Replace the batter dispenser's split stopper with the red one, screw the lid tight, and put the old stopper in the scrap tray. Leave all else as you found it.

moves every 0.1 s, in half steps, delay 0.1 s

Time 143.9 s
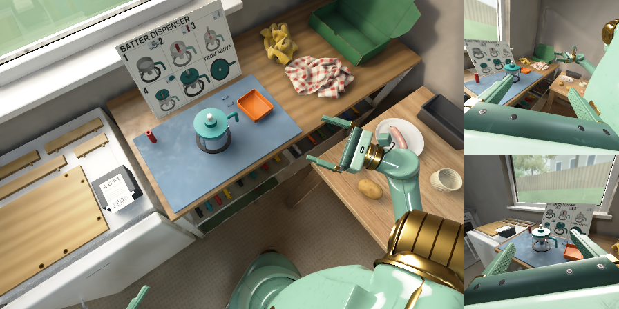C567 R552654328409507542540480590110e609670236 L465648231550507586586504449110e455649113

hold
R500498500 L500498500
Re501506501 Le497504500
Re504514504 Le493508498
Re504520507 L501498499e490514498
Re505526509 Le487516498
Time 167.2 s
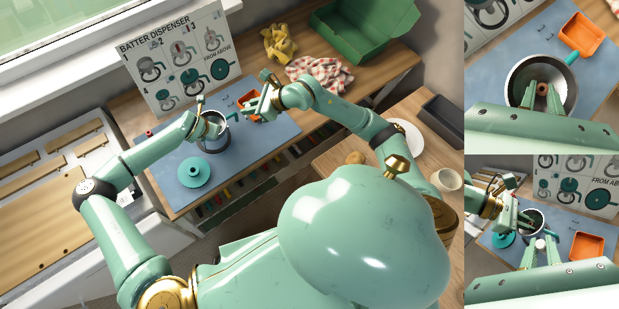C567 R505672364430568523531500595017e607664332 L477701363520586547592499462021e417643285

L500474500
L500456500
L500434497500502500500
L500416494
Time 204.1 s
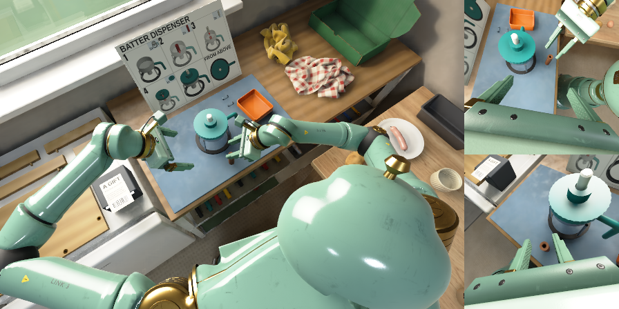C567 R493694336435576508513500599042e599670330 L460668325551582527547500412108e394624249

R499554499
R500550497
R501538499
R503524500
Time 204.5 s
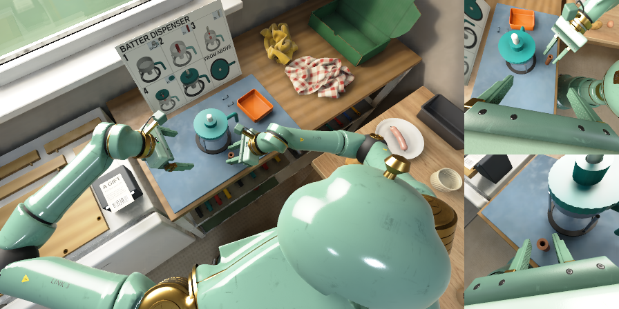C567 R492705336435576508512500599042e599674326 L460668325551582527547500412108e394624249

R503512500
R501504499
hold
R500500500501500499460
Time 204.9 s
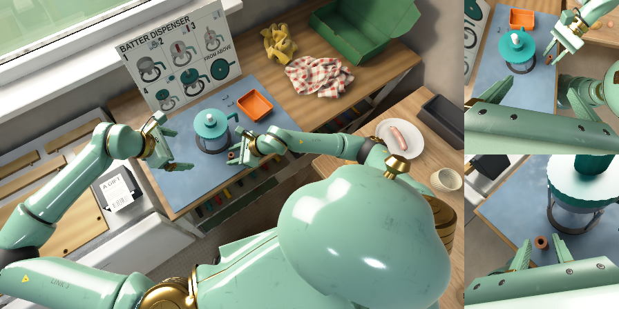C567 R493707336435576508513500599042e600675326 L460668325551582527547500412108e394624249

R500500500500500500460
R500498500500500500460
R501498499500500500479
R500496497
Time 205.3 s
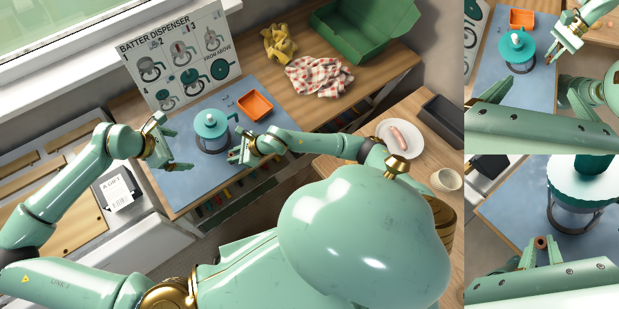C567 R493707336435576508512500599021e600675326 L460668325551582527547500412108e394624249

R501484499
R501468501500502500500
R503450506500504500500
R508440517500508500500
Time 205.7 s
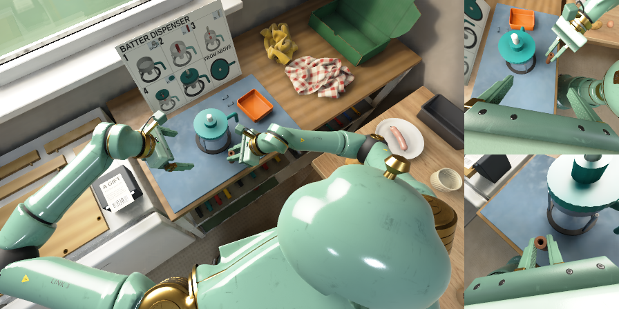C567 R493700336435576509514500599021e600672328 L460668325551582527547500412108e394624249

R517446539500512500500
R525458562500518500500
R532476585500524500500
R536492600500528500500
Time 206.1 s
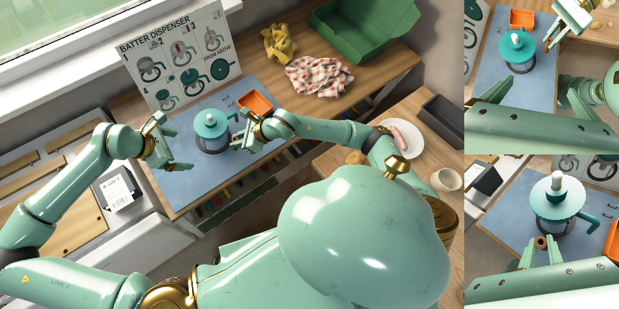C567 R498692349437576517527500596021e602667331 L460668325551582527547500412108e394624249

R540498608500530500500
R541500606501530499500
R541500606503530500500
R543502605503530500500
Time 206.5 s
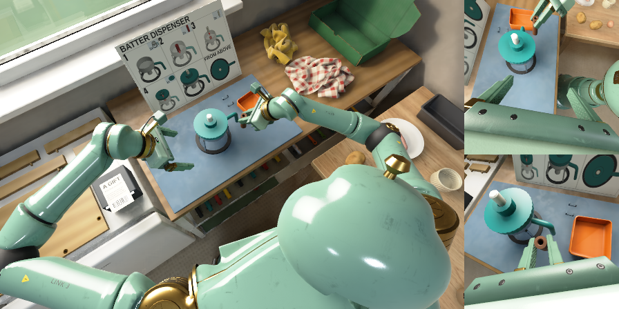C567 R506691372442576531547500588021e605664332 L460668325551582527547500412108e394624249

R541504603500530500500
R537504596500528500500
R531510578501522499500
R523514557503518500500
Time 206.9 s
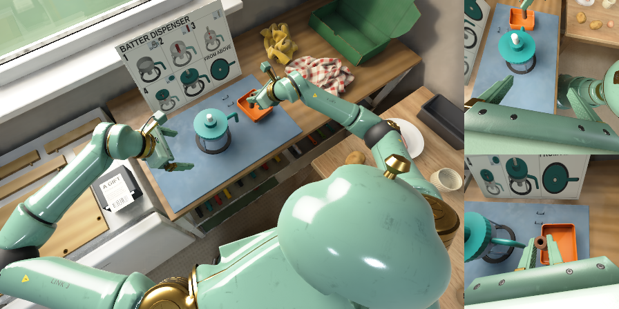C567 R514693393450576541563500577021e603663333 L460668325551582527547500412108e394624249

R514512533
R507510513500504500500
hold
hold
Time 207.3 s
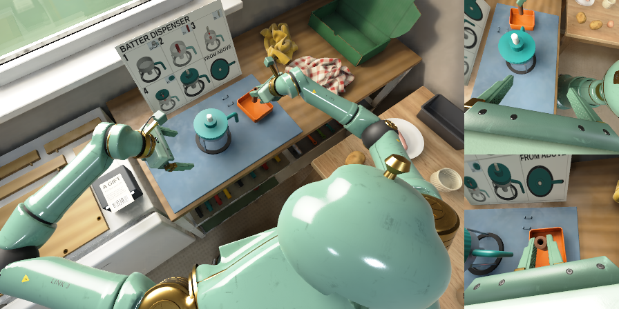C567 R516695397452576543567500574021e602663333 L460668325551582527547500412108e394624249

hold
R501500499
R501502499
R501508499
R501516499
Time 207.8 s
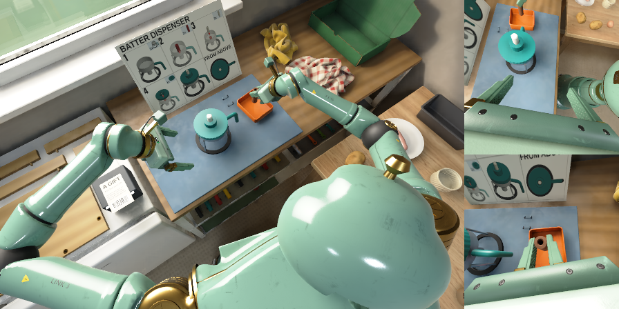C567 R516696397452576543567500574021e602664333 L460668325551582527547500412108e394624249

R500528500
R500534500
R500532497
R500526497
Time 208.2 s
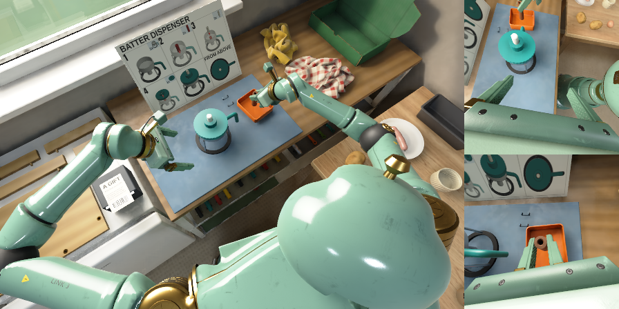C567 R516703397452576543567500574021e601667331 L460668325551582526547500412108e394624249

R499516499
R499508499501500499523
R501502499
Re499508496
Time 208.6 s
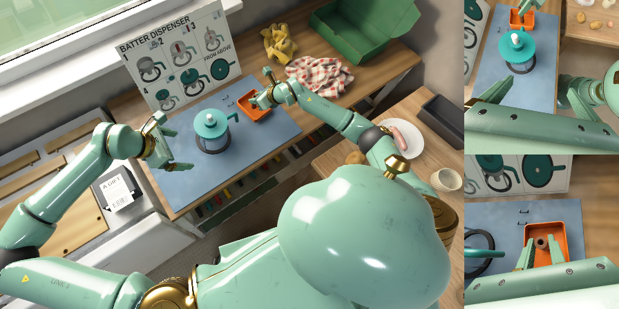C567 R516705397452576544567499574044e601668331 L460668325551582527547500412108e394624249

hold
R500496500
R503482497
R509464495500500500526
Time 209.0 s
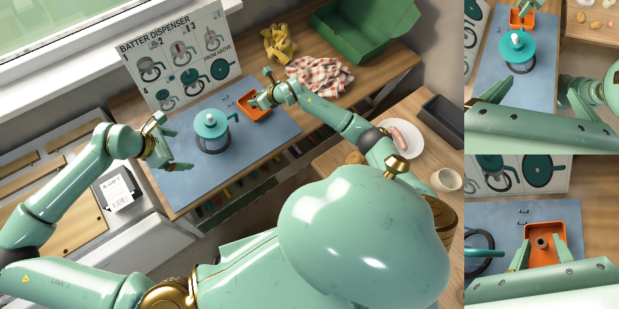C567 R516704397452576544567499574044e601668330 L460668325551582526547500412108e394624249

R516436488
R523414481499500501540
R529398476500500500533
R532392470500500500524
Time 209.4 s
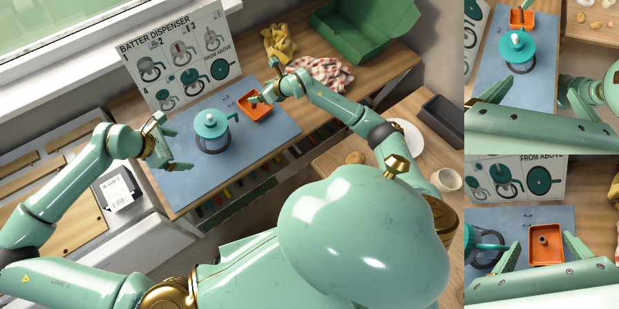C567 R521687394452576544567499574103e608661333 L460668325551582526547500412108e394624249

R531396469
R527410473
R516434479
R509458486
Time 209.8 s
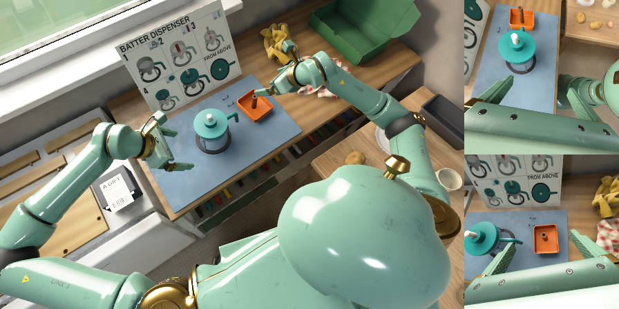C567 R527668388452575545567499574110e614651334 L460668325551582527547500412108e394624249

R505480493
hold
hold
hold
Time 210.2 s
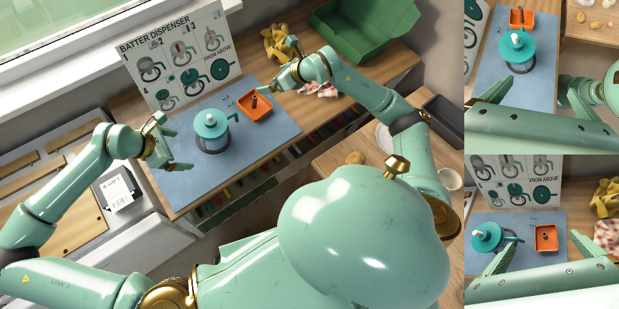C567 R527666387452576544567500574110e615650335 L460668325551582526547500412108e394624249

hold
hold
hold
hold
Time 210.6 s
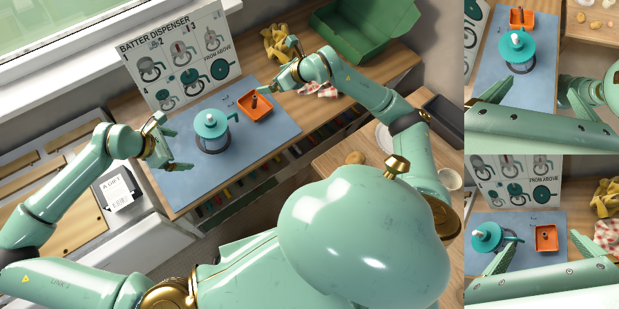C567 R527666387452576544567500574110e615650335 L460668325551582527547500412108e394624249

hold
hold
hold
hold
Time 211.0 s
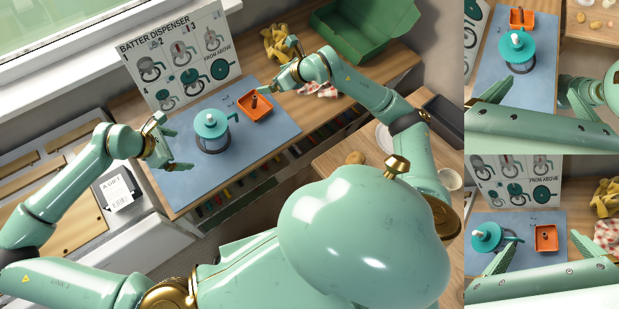C567 R527666387452576544567500574110e615650335 L460668325551582527547500412108e394624249

done
